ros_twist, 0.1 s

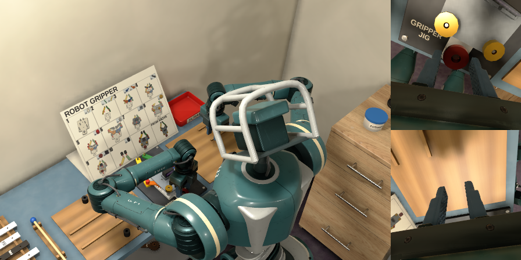R 423 -228 109, 0 0 -100, -100 0 0, 28. L 326 6 53, 0 0 -100, 27 -96 0, 43. Base. Camera -429 694 1386, 51 -49 -71, -67 -74 3

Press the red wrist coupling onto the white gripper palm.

right_twist: {linear: {x: 0.000, y: 0.000, z: 0.000}, angular: {x: 0.00, y: 0.00, z: 0.00}}
right_gripper: {position: 0.028}
left_twist: {linear: {x: 0.000, y: 0.000, z: 0.000}, angular: {x: 0.00, y: 0.00, z: 0.00}}
left_gripper: {position: 0.051}
cmd_vel: {linear: {x: 0.000, y: 0.000}, angular: {z: 0.00}}
